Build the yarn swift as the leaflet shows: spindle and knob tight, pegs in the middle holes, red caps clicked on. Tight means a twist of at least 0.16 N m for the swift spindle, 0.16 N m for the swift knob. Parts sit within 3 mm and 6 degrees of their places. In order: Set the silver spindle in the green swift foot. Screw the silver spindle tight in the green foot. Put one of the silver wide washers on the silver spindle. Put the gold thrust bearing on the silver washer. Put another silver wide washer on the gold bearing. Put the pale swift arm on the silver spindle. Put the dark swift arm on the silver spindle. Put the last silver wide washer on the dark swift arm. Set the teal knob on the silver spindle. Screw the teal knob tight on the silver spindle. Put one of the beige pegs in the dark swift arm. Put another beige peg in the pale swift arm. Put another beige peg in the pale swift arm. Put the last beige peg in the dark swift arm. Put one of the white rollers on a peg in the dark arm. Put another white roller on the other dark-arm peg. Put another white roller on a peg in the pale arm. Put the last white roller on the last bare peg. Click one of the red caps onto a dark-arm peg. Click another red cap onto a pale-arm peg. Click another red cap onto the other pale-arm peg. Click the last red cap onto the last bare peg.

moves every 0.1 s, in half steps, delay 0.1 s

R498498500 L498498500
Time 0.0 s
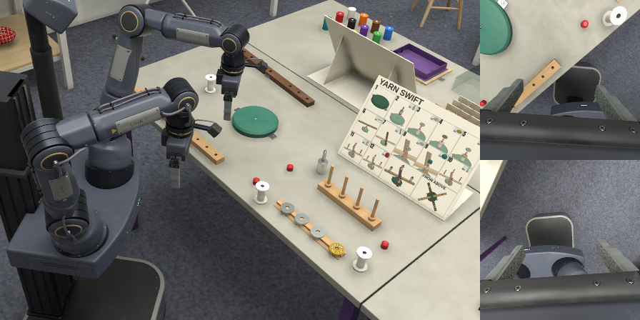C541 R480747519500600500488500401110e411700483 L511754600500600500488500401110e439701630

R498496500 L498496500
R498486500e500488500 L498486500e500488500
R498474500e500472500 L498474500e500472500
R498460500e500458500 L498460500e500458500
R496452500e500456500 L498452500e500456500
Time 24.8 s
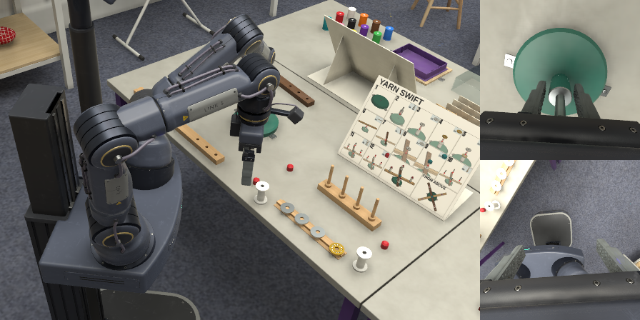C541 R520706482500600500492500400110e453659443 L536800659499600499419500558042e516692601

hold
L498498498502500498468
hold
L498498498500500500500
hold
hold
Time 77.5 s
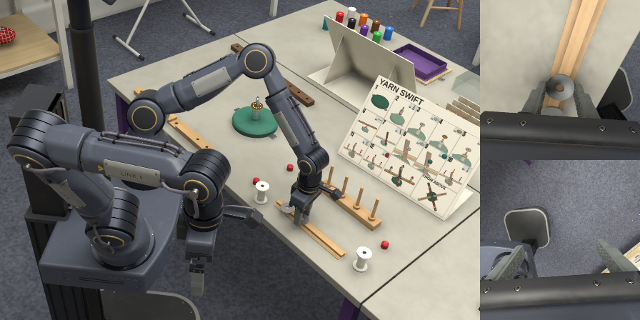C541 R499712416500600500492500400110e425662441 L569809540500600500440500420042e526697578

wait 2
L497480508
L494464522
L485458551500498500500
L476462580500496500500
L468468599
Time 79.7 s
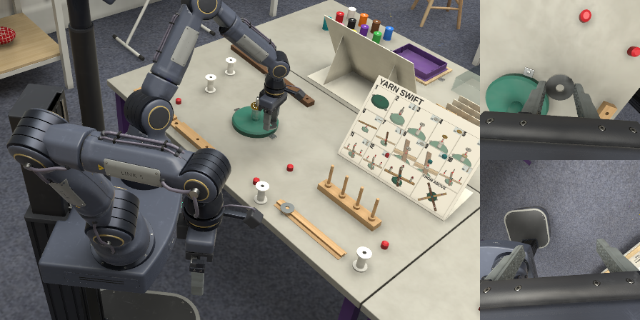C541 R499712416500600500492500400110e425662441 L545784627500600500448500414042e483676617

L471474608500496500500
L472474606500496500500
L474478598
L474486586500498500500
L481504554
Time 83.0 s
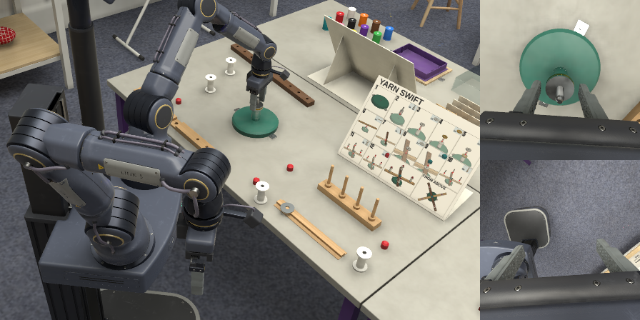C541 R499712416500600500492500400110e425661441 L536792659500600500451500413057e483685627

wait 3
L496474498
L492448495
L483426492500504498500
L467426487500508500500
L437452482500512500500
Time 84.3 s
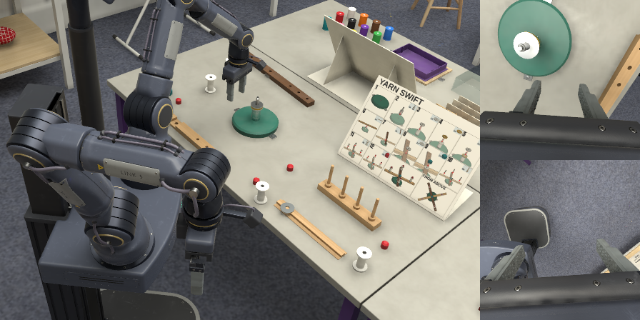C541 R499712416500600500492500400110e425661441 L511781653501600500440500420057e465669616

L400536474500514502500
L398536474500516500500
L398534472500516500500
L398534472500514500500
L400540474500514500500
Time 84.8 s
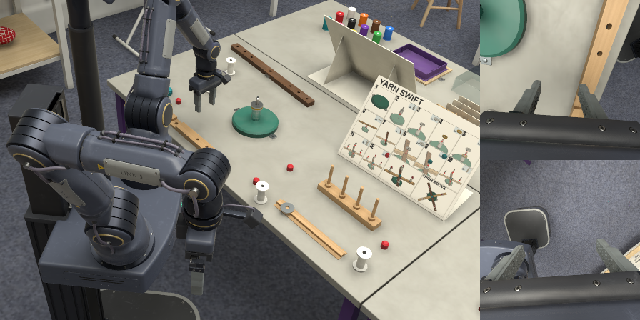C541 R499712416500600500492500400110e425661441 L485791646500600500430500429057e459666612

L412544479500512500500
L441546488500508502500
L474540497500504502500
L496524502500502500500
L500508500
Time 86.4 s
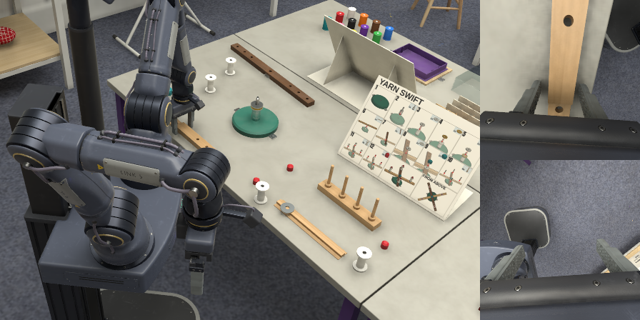C541 R498712416500600500492500400110e425661441 L472812643500600500424500435057e461677627

L498500500500500500460
hold
L500500498500500500460
L500498500500500500463
hold
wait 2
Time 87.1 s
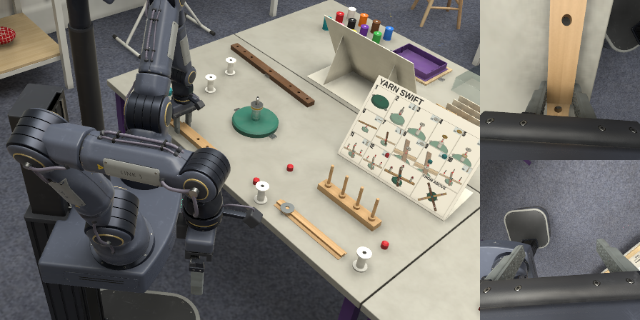C541 R498712416500600500492500400110e425661441 L472812643500600499424500435035e461678627

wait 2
L506480501500496500500
L518462504500490500500
L545446512500482500500
L574440519500476500500
L594438523502472500500e519480470
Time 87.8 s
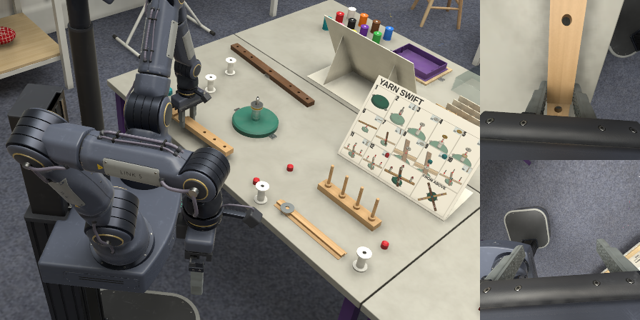C541 R498712416500600500492500400110e425661441 L478804645500600499430500428035e462674622

L601442520502470500500e520488478
L603446518500470500500
L605448518500470500500
L604446522500472500500
L602444524500472498500
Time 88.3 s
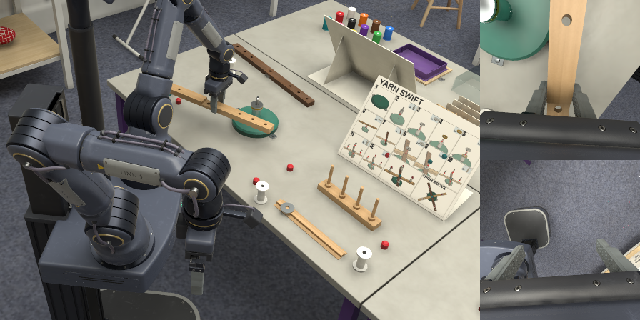C541 R499712416500600500492500400110e425661441 L506789651500600500454500411035e469671617

L604448522500470498500
L603454516500470500500
L603456516500472500500
L601456520500472498500
L594474521500472498500
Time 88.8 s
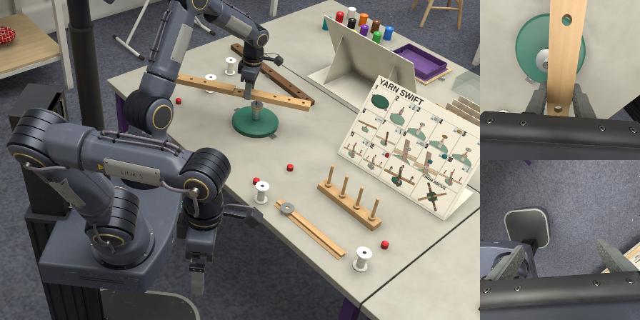C541 R499712416500600500492500400110e425661441 L531778655500600499477499403035e477674618

L581496518500476500500
L551518511502484500500
L520526502502492498500
L500520498
hold
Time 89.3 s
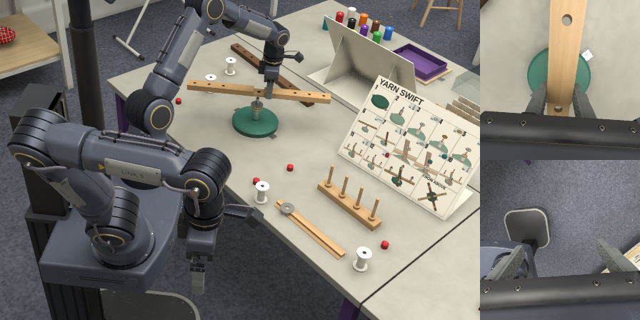C541 R499712416500600500492500400110e425661441 L545780658501600500493500400035e488682621

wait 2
L498498500
L496502500
L498518500
L500532498
L500524498
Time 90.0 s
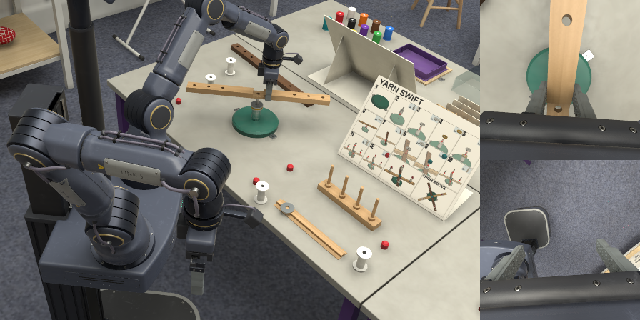C541 R499712416500600500492500400110e425661441 L545783658501600500492500400035e490684622

L500508498
L500498498500500500500
hold
hold
L498504498
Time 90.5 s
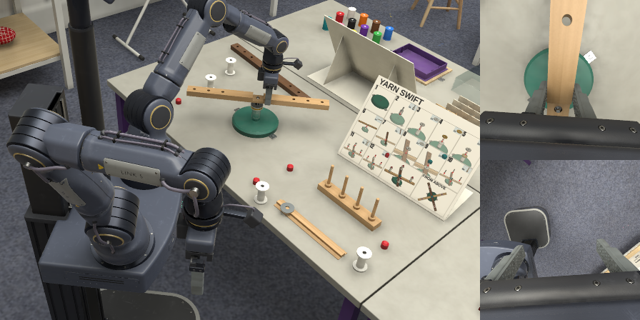C541 R499712416500600500492500400110e425661441 L545786658500600500492500400035e490684622

L498514498
L496520498
L496520498500500500520
hold
hold
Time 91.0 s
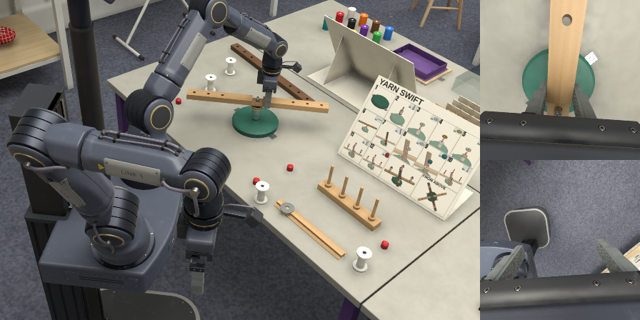C541 R499712416500600500492500400110e425661441 L545790658500600500492500400035e491686623

L496498498
hold
hold
hold
hold
L500478500
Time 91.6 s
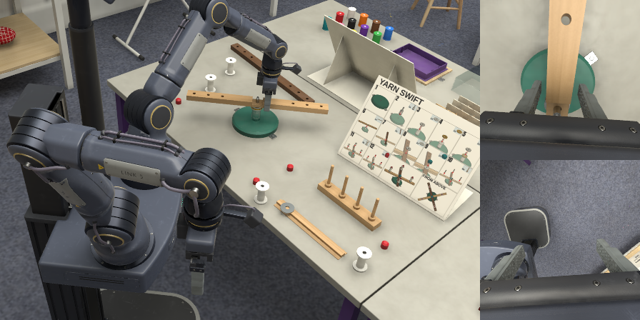C541 R499712416500600500492500400110e425661441 L545790658500600500492500400055e491686623

L502458502
L502438502
L498434502
L498442502
L498454502
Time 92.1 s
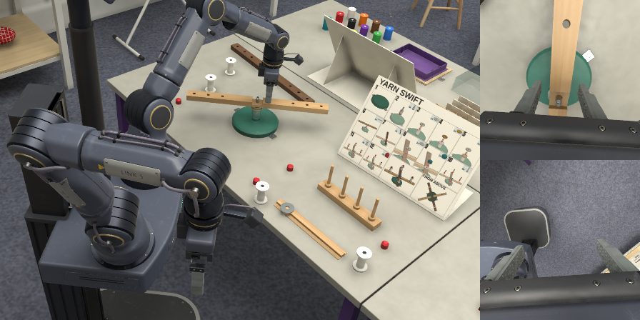C541 R499712416500600500492500400110e425661441 L545780658500600500492500400055e489682621

L496474500
hold
hold
L498500500
hold
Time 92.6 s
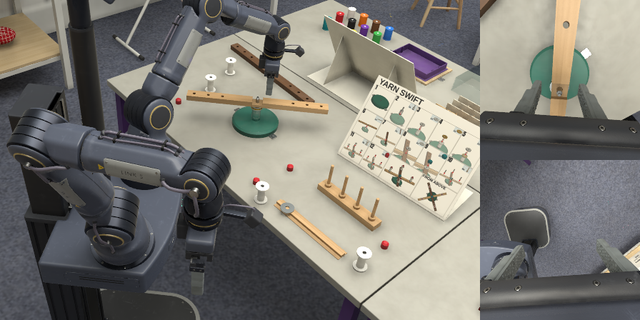C541 R499712416500600500492500400110e425661441 L545774659500600500492500400055e487680620

hold
B503502503
B510509512
B521520524
B531531535
B539539544
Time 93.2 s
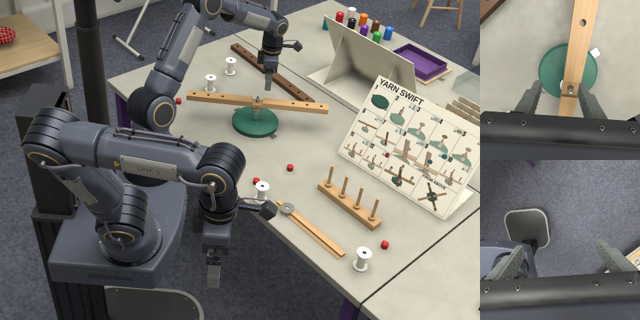C541 R512712426500600501498501400110e438661447 L544773671500600500498500400055e489680629

B543543550
B544544552
B541542550
B536537543
B528529534
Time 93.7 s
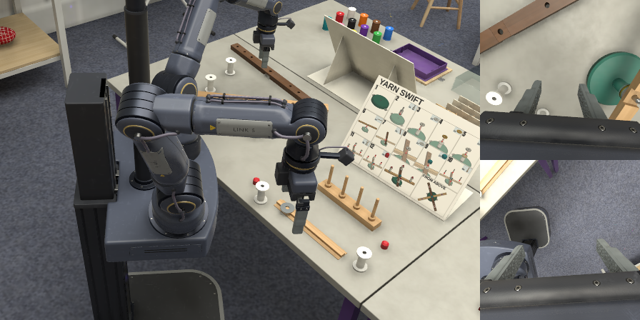C541 R549712462500600500515500401110e471661469 L539774709500600500515500401055e491680657

B518518522
hold
hold
hold
hold
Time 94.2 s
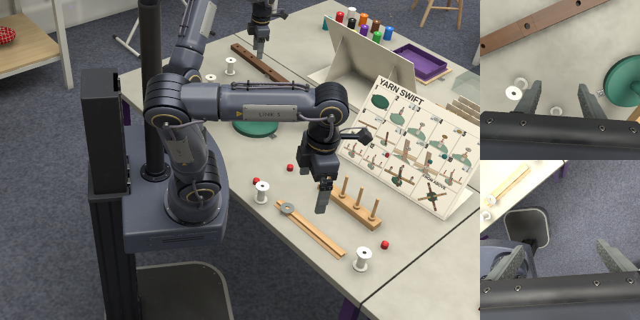C541 R555712469500600500519500402110e478662475 L536774716500600500519500402055e490680663

hold
hold
hold
L504506504500510500500
L511516513500522500500
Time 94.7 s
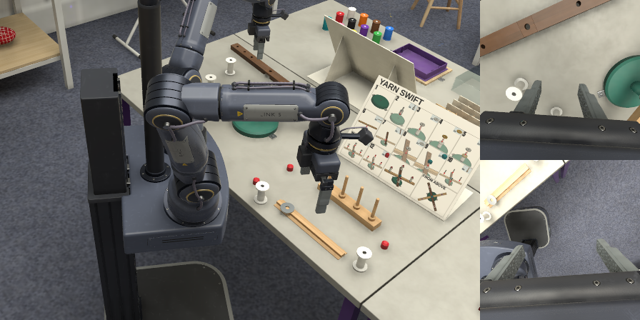C541 R556712470500600500519500402110e478661475 L536775717500600500517500401055e491681664

L520526520500532500500
L524528520500536498500
L526528521500540498500
L526528521502540500500
L524528520502540500500
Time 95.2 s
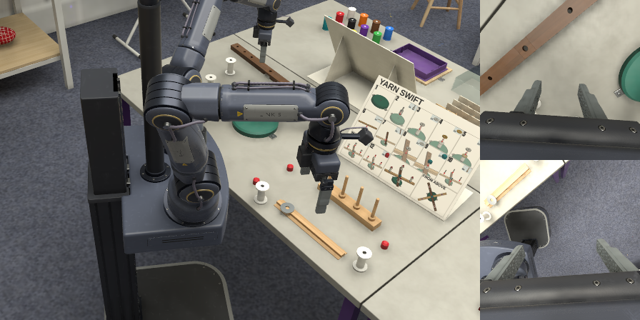C541 R556712470500600500519500402110e478661475 L542781722500600499488499401055e494687668

L524528520500540500500
L524526522500540500500
L528526523500540498500
L530526523500542498500
L528526523502540500500
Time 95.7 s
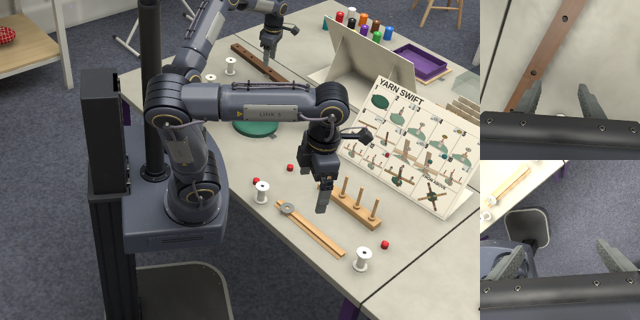C541 R556712470500600500519500402110e478661474 L549789727500600499454499411055e500698674

L528526523502540500500
L526526523500540500500
L522528522500540498500
L520530518502536498500
L515530512502524500500
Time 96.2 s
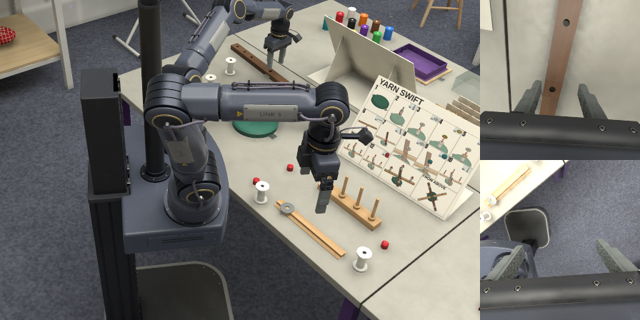C541 R556712470500600500519500402110e478661474 L557797734500600500424500435055e507714678

L510530503500512500500
L504520500
L498508500
hold
hold
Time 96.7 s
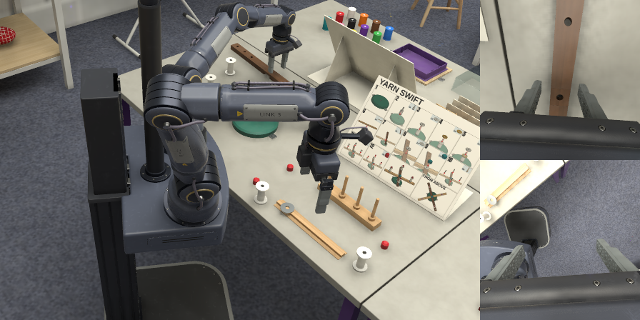C541 R556712470500600500519500402110e478661474 L558802735500600499420500439055e508719679

L498522496500502500500
L497546494
L495554493
L496536498
L498518498
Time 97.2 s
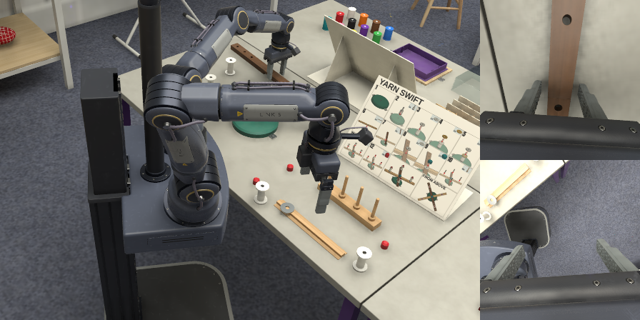C541 R556712470500600500519500402110e478661474 L558811734500600499420499440055e509724679

hold
hold
L498496500502500500460
L498498500502500500460
L498498498500500500460
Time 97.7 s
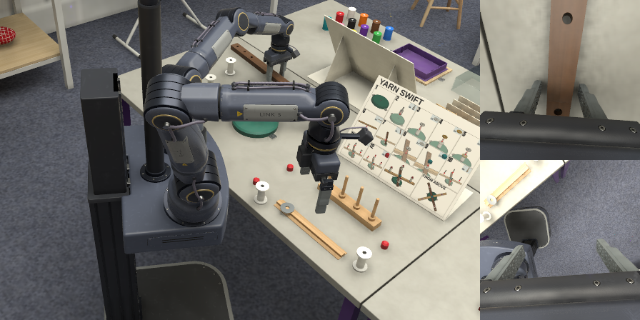C541 R556712470500600500519500402110e478661474 L558811734500600500420500440055e509724679

hold
L498498498500500500460
L498498498500500500490
L498498498500500500490
L498498498500500500490
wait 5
L498478498
L496454496
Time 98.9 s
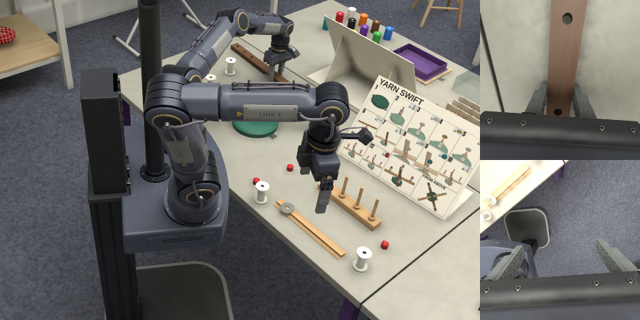C541 R556712470500600500519500402110e478661474 L558811734500600499420499440035e509723679

L497424490
L496404478
L494396459
L490402441500502500500
L481420424500512500500
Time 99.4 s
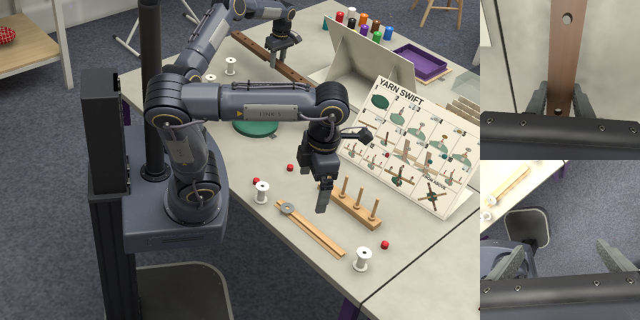C541 R556712470500600500519500402110e478661474 L557789727500600500420500440035e504703675

L475436411500522500500
L469452403500528500500
L470462397500528500500
L470476393498528502500
L469486386498530502500
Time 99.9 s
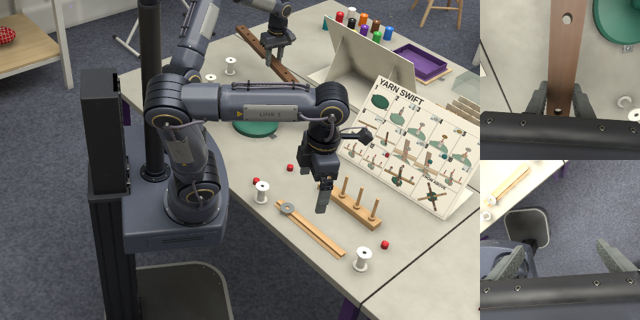C541 R556712470500600500519500402110e478661474 L550778705500600500409500458035e494685666

L469496388500530500500
L467500388500530500500
L467502390500528500500
L466502394498528500500
L466500392498530500500
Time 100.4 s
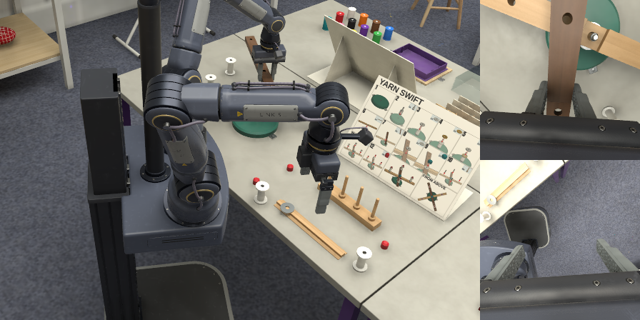C541 R556712470500600500519500402110e478661474 L542778674500600500401500485035e484670654

L469500388500530502500
L474504399500526500500
L478510411500522500500
L484520442500514500500
L493524473500508500500e511510513
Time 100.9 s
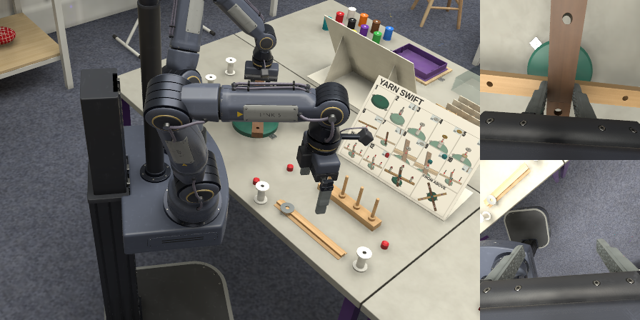C541 R556712470500600500519500402110e478661474 L536781651500600501400500506035e481666648

L497518494
L498506500
hold
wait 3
L498498504
hold
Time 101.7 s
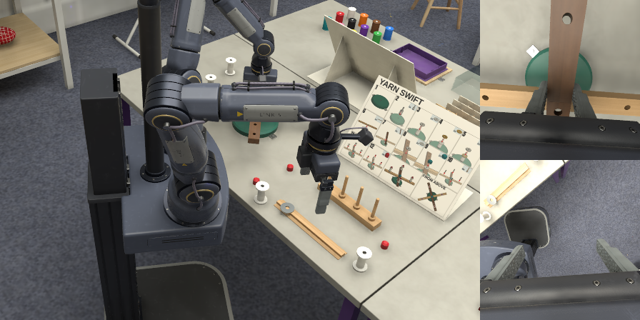C541 R556712470500600500519500402110e478661474 L536784650500600500400500508035e482667650

hold
hold
L500518500
L502534500
L502528500
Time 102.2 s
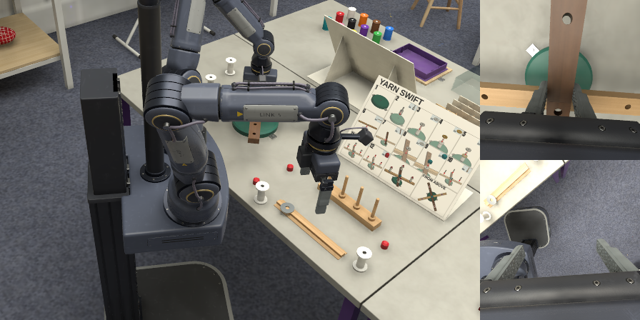C541 R556712470500600500519500402110e478661474 L536785650500600500400500508035e483668650

L500508500
hold
L500506502498500500500
hold
hold
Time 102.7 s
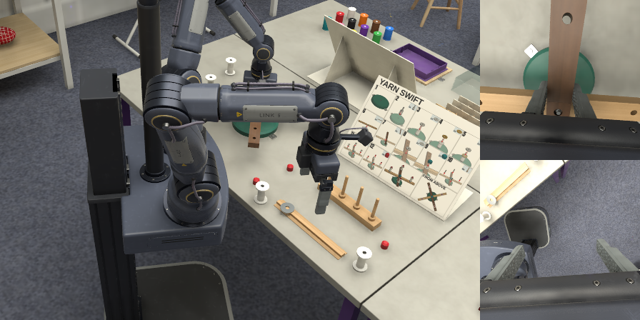C541 R556712469500600500519500402110e478661474 L536788650500600500400500508035e485669652

L500500500
L500494500
L500492500
hold
hold
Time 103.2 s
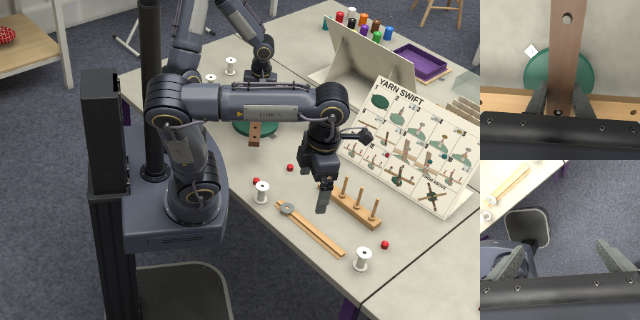C541 R556712470500600500519500402110e478661474 L536787650499600499400499507035e485669652

hold
L498502500
L498506498
hold
hold
L498496500
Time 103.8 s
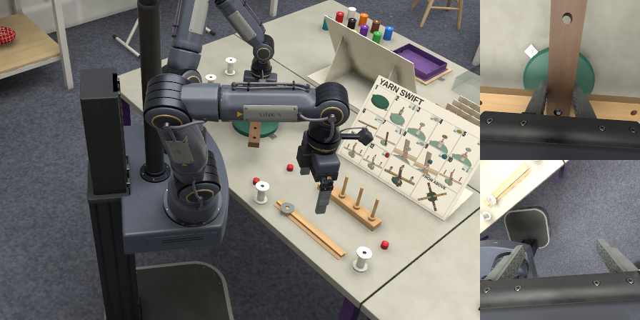C541 R556712470500600500519500402110e478661474 L536788650500600500400500508035e485669652

L498490500
L498488500
hold
hold
hold
